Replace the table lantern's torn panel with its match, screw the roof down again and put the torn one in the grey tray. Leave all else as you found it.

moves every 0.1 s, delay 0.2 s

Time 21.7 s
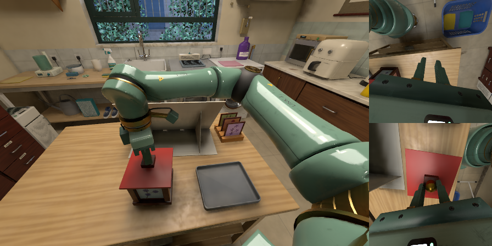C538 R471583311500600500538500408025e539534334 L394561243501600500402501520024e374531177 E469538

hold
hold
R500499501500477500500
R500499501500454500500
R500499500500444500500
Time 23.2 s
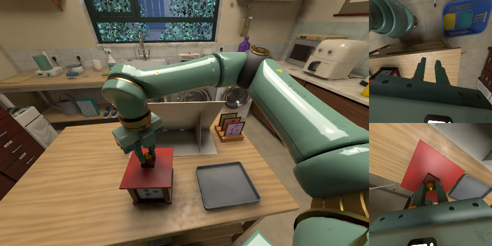C538 R471583311500600500554500584024e540523332 L394561243501600500402501520024e374531177 E469538

R501500500500444500500
R501500500500444500500
R501500501500444500500
R501500501499444500500
R501500501499444500500
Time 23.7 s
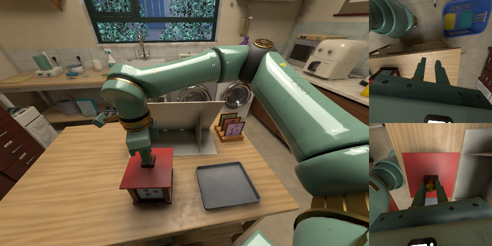C538 R471583311500600500465500594024e540520331 L394561243501600500402501520024e374531177 E469538

R501500501500444500500
R501500501500444500500
R501500501500444500500
R501500501500444500500
R501500501500444500500
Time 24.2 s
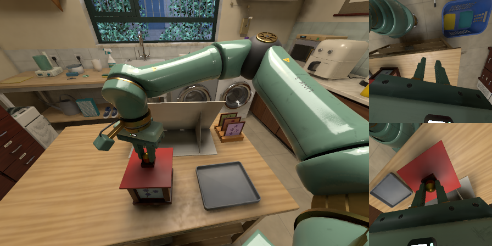C538 R471583311500600500402500518024e540517330 L394561243501600500402501520024e374531177 E469538

R500500501500444500500
R500500501500444500500
R500500501500448500514
R500500501500467500509
hold
